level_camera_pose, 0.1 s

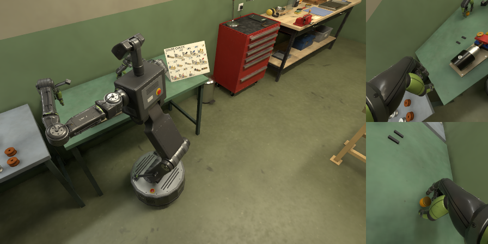R -573 1112 1672, -1 100 0, -91 -1 -41, 32, tips 15 14 125, 15 79 125, 7 44 74, -10 40 66, -21 39 59. L -744 824 995, 0 100 0, 49 0 -87, 13, tips 15 -27 124, 15 -67 125, 6 -43 74, -10 -40 66, -21 -39 59. Base. Camera 1980, 0 71 71, 100 0 0
R357778668499600500409499459032t500500500i500500500m500500500r500500500l500500500 L314706499500600500549500413013t500500500i500500500m500500500r500500500l500500500 B500500500

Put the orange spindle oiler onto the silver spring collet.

R357778668499600500409499459026t500506500i500495500 Ll501500499
